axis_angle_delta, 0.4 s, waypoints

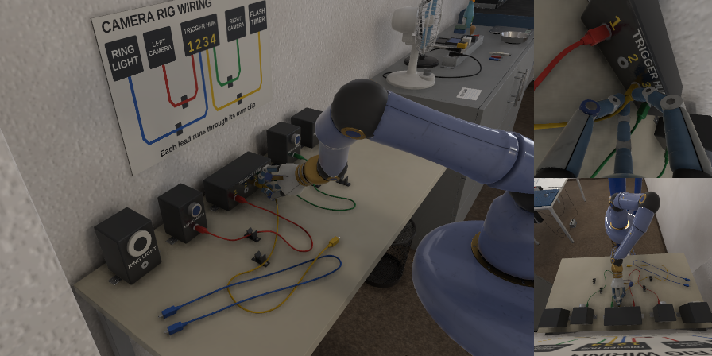R 680 -19 807, 82 0 -57, 29 -86 41, 6, tips 0 -5 147, 20 12 146, -4 4 147. Base. Camera 72 730 1456, 53 -66 -54, -80 -60 -5

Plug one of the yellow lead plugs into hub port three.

position: 0.4 0.0 0.1; rotation: -0.07 1.00 0.05 0.3; gripper: 2.6; thumb: 0.0 2.5 -1.8; index: -3.1 -1.8 -2.1; middle: 3.1 -2.0 -2.9
base: 0.0 0.0 0.0
